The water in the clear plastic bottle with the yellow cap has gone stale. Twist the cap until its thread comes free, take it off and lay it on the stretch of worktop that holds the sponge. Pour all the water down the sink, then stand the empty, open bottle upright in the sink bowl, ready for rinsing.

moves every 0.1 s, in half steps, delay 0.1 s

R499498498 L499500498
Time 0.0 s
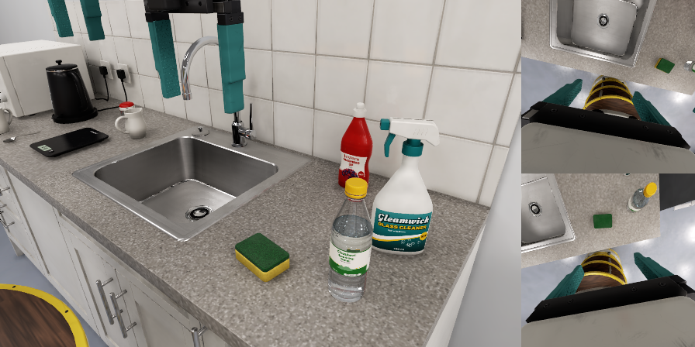C528 R480532361500600500577500436110e426475292 L417517421500600500577500436110e353476367

L503504495500502498500
L511512488501506494500
L526528478501514488500
L542546465502522482497
R498500500 L559562453504528474500
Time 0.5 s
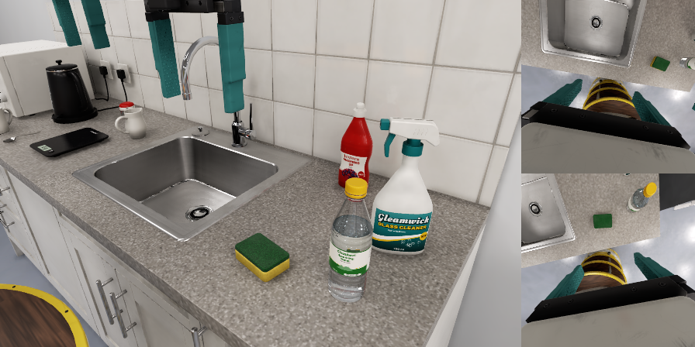C528 R480532361500600500577500436110e426475292 L422522417506600500572496430107e351476365

L573574440503534470500
L578580435504538466500
L582582434505540464496
L586578435505540464500
L590574438505540464500
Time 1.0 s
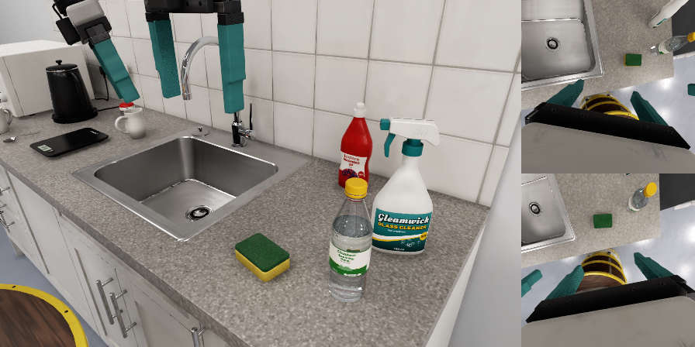C528 R480532361500600500577500436110e426475292 L442543402534594497541483410103e344475358

L593568441505540464500
L598564444505542464497
L606558448505542462500
L611550453503540462500
L615542461503540464500
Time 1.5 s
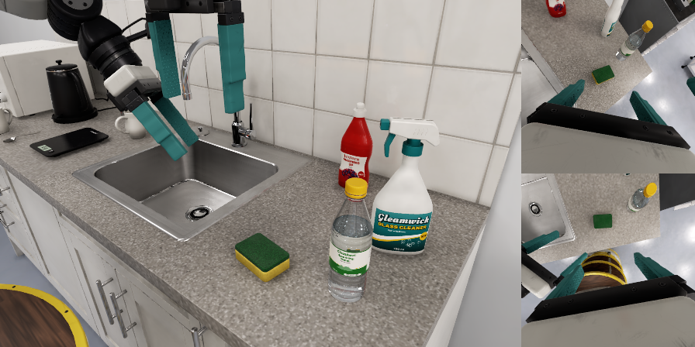C528 R480532361500600500577500436110e426475292 L470561387558579483498480402100e352476364

L620536466505540464497
L623528469505540462507
L625524471503540464500
L615520475502536466500
L600518480503530470500
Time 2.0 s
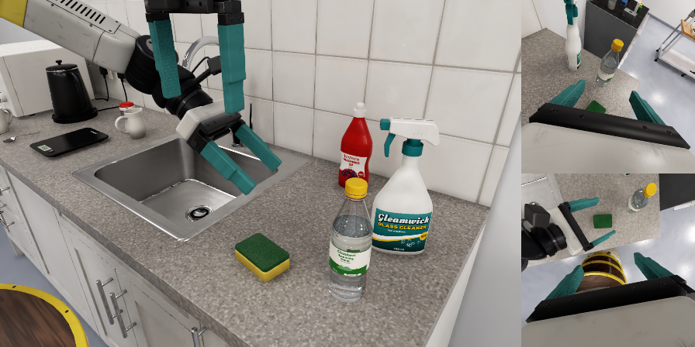C528 R480532361500600500577500436110e426475292 L503570378569560460457491410097e376487385

L574510483501522478500
L548506489502514484503
L524502494500508490500
L507500498499502496495
hold
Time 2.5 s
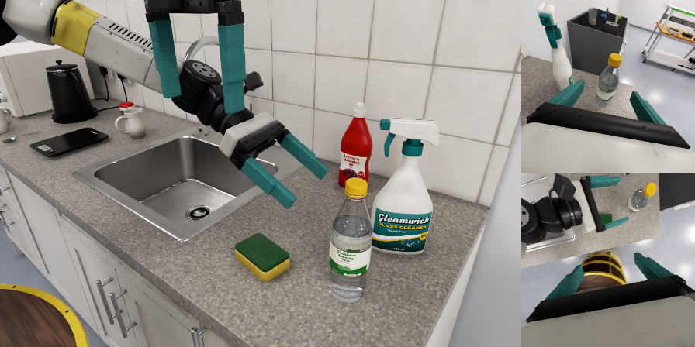C528 R480532361500600500577500436110e426475292 L518573375571550450443500418100e390501397

hold
L498498500500500500505
hold
hold
hold
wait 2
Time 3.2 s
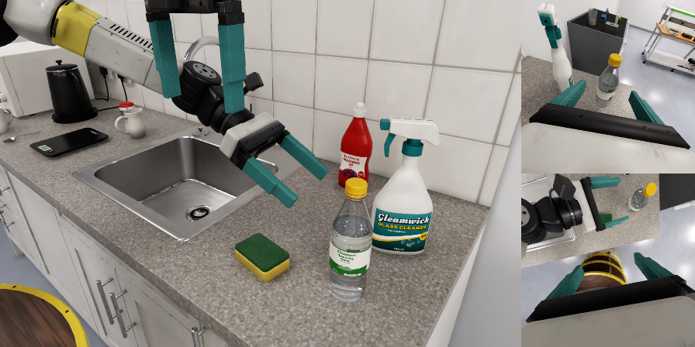C528 R480532361500600500577500436110e426475292 L518573375571550450443500418095e390501398

L496496499
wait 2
L497500497
L501506494
L509514490
L519526482
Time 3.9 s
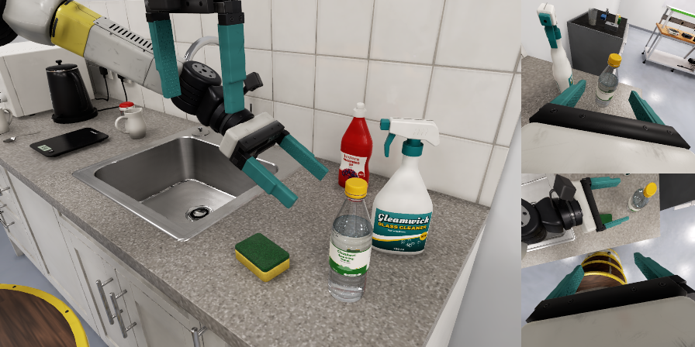C528 R480532361500600500577500436110e426475292 L518574374571550450443500418095e390501398

L527540474
L537552468
L542556463
L542552465
L539544468
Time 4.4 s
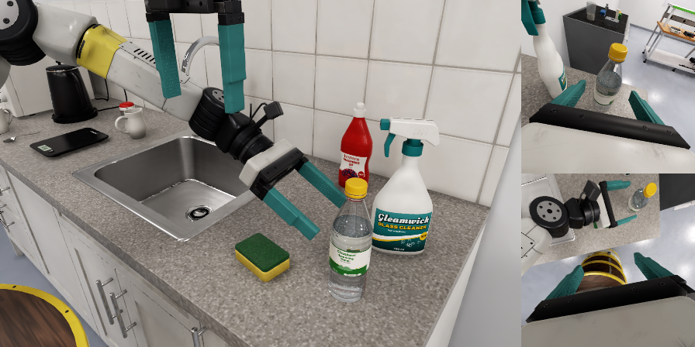C528 R480532361500600500577500436110e426475292 L527585367571550450443499418095e400510400

L536538472
L532532473
L523524481
L516514487
hold
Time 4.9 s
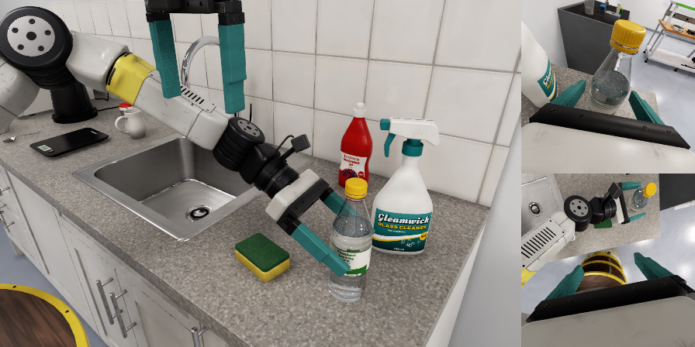C528 R480532361500600500577500436110e426475292 L536596360571550450443499418095e411519399

L499500498
hold
L498498500500500498460
L498498501500500498460
L498498501500500500460
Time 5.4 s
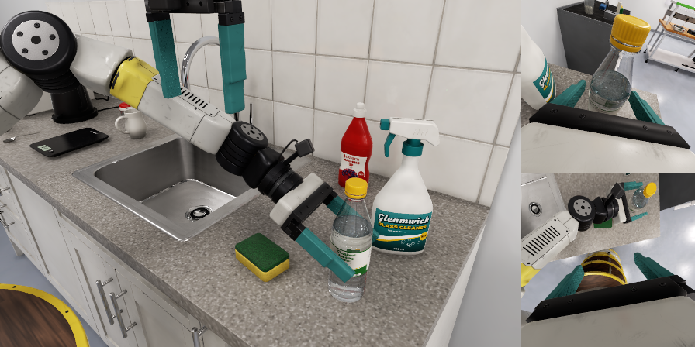C528 R480532361500600500577500436110e426475292 L537597359571550450443500418095e412520399

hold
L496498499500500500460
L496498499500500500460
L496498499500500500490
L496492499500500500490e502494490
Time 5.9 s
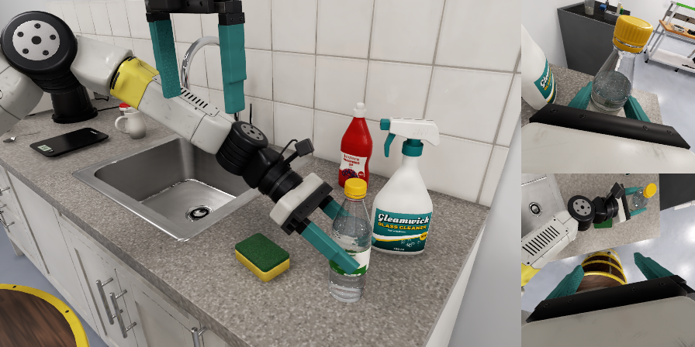C528 R480532361500600500577500436110e426475292 L538597359571550450443500418059e412520399

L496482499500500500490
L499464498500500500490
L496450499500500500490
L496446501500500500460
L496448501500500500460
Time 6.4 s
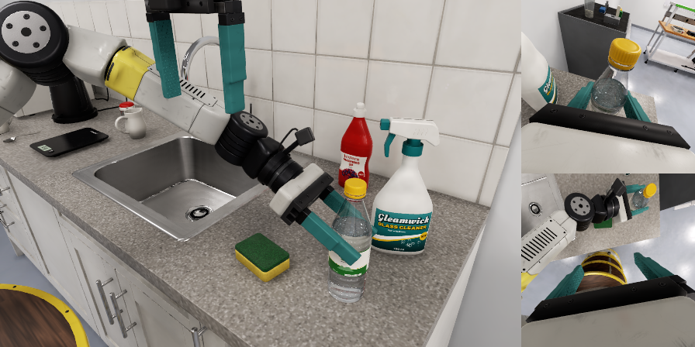C528 R480532361500600500577500436110e426475292 L537590359571550450443500418061e410516395

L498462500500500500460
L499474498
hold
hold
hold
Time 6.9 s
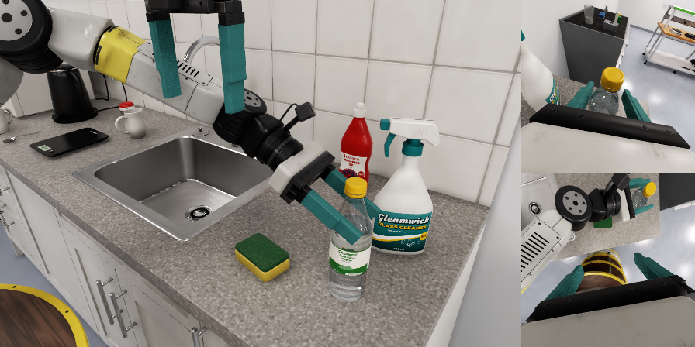C528 R480532361500600500577500436110e426475292 L537582359571550450443500418063e409511392

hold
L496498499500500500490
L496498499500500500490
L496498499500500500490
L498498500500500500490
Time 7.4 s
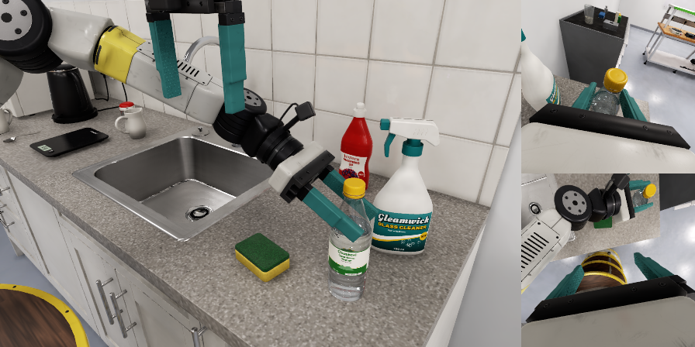C528 R480532361500600500577500436110e426475292 L537582360571550450443500418052e408511392

hold
L496498499500500500540
L496498499500500498540
L498498500500500498522
hold
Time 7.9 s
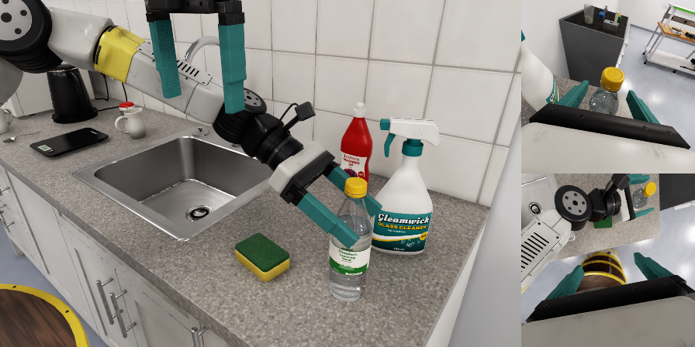C528 R480532361500600500577500436110e426475292 L537582359571550450443500418092e408511392

hold
L496506499
L496516499
L498530500
L498542500
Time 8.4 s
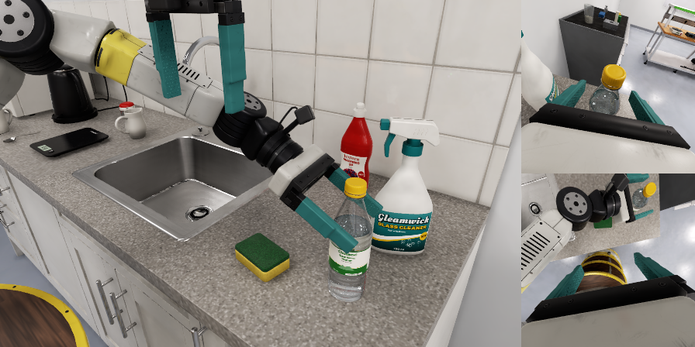C528 R480532361500600500577500436110e426475292 L537584360571550450443500418095e409513394

L498548500
L496546499
L496534499
L496522499
hold
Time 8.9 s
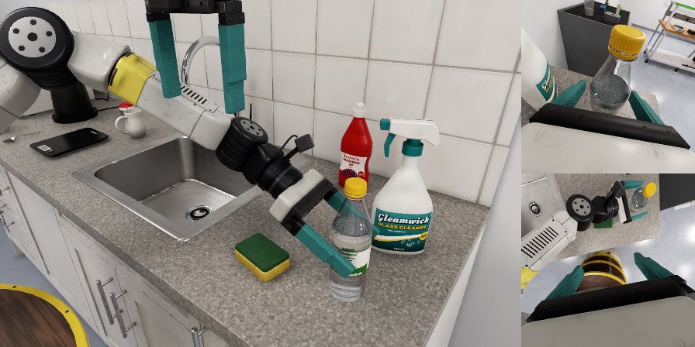C528 R480532361500600500577500436110e426475292 L537595359571550450443500418095e411519398

hold
L498498501
L498498501500500500460
L498498500500500500460
L496498499500500500460
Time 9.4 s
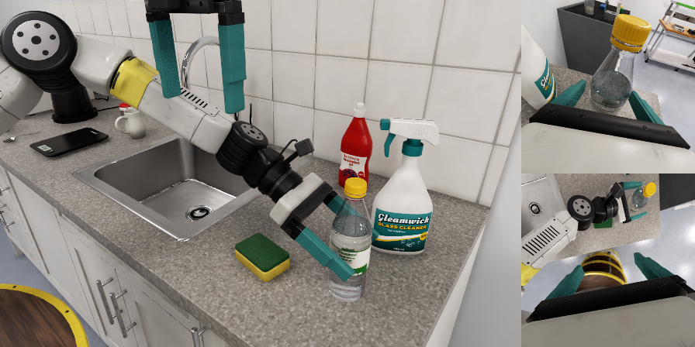C528 R480532361500600500577500436110e426475292 L537597360571550450443500418095e412520398

hold
hold
L498498500500500500460
L499498498500500500460
L499498498500500500490
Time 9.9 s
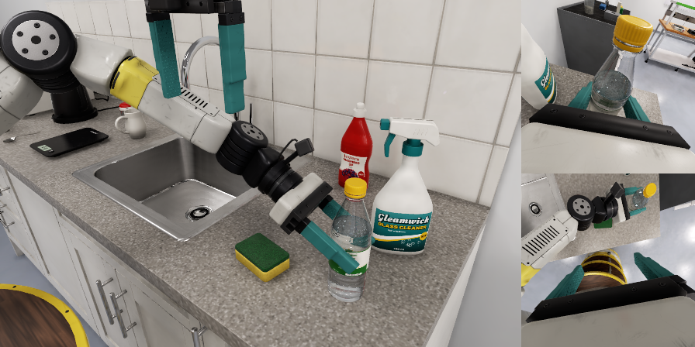C528 R480532361500600500577500436110e426475292 L537597360571550450443500418060e412520398

L498498500500500500490
L496498499500500500490
L496494499500500498490
L496488499500500500490
L498472500
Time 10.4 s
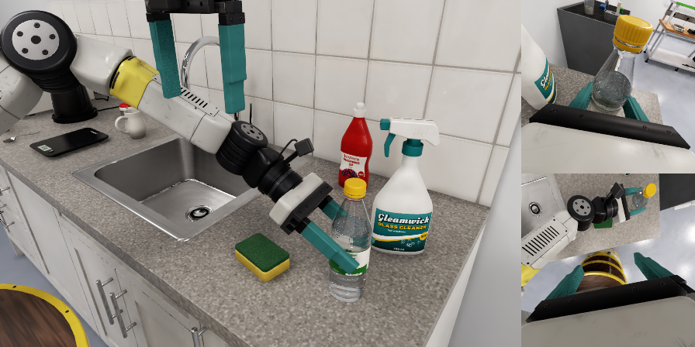C528 R480532361500600500577500436110e426475292 L537597360571550450443500418058e411520398

L499454498e496472476
L499444498500500498500e494468476
L498442500
L498452501
L498466500
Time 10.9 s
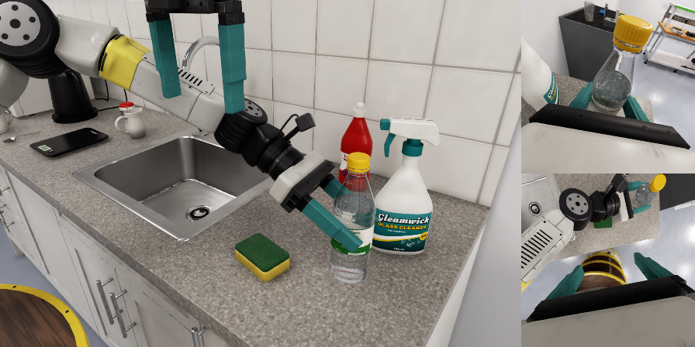C528 R480532361500600500577500436110e426475292 L538585360571550450443500418058e410513393

L498480500
hold
L496494501
hold
hold
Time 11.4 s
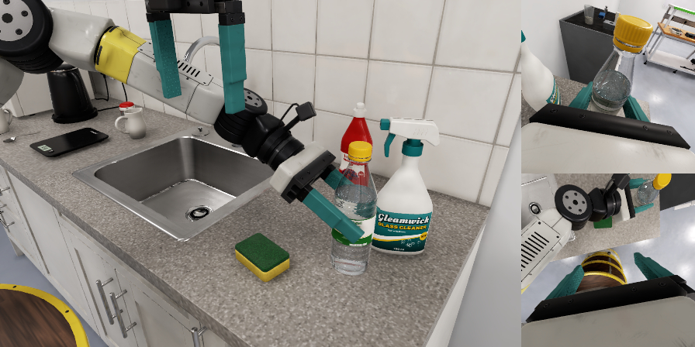C528 R480532361500600500577500436110e426475292 L538582360571550450443500418058e409511392

R492498506500506500500 L488496507
R487500519500514500493 L477496517
R480502538500528500500 L458496535
R472502555500540500485 L442498551
R464502571500554498500 L423498568
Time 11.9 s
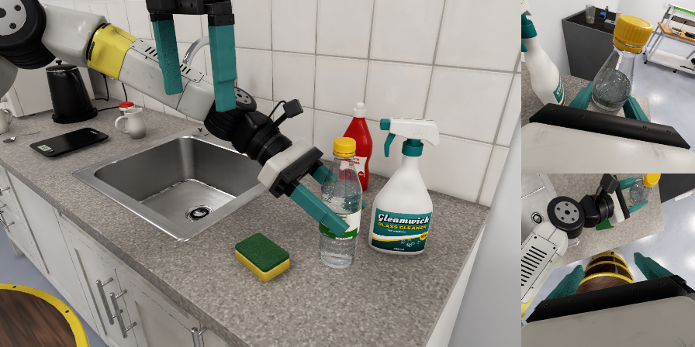C528 R477533367499600500566500425110e427475295 L532582365571550451443500418058e405510395

R459504583500564498487 L411498577e435480537
R457506590500570500500 L404498581e432480533
R458506593502572500491 L403500583e433484529
R458508593502572500500 L405500584
R457508590502570500492 L405498584
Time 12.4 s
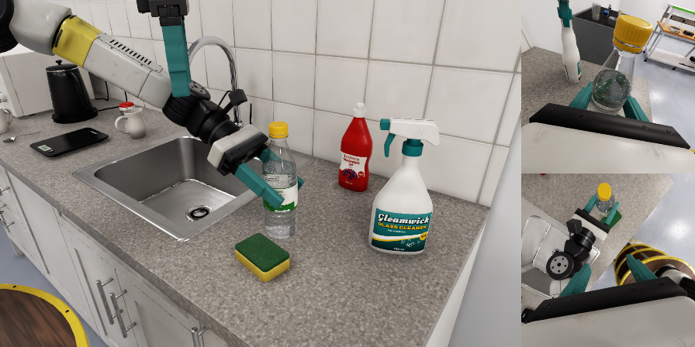C528 R467534391500600500509500400078e431478309 L508582387571550451443500418058e386504404

R457510588502570500500 L403500585
R458510586502568499497 L401502585
R461510583500564498500 L400500586
R462512577500562500496 L401498585
R465514576502562500500 L403498585
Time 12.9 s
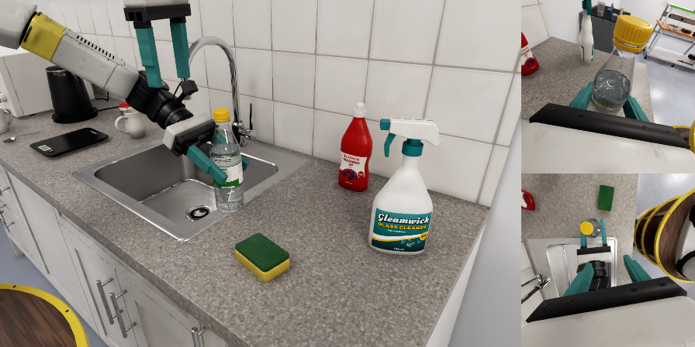C528 R456537415500600499448499414063e431483330 L481583410571550451443500418058e368501409

R465514576502560500496 L405498585e462506513
R465516576502560500500 L405498584
R467518574502558499497 L408498580
R471516567500552498500 L419498568
R476512556500546500500 L435498554
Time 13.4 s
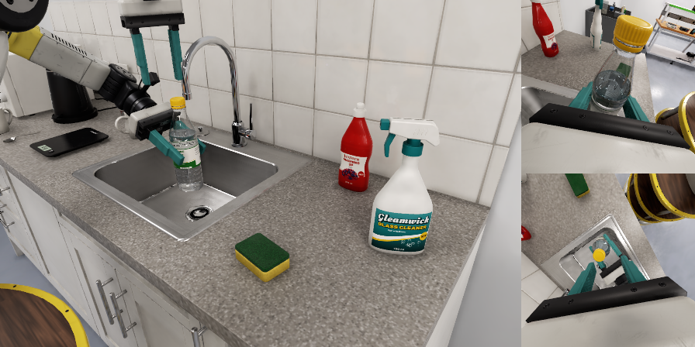C528 R446542436500600500411500455056e427494351 L456583433571550451443500418058e356502412

R483508537502532500500 L456498536
R489506520502518500500 L474498520
R495502505502508500500 L488498505
hold
R501498496500500500500
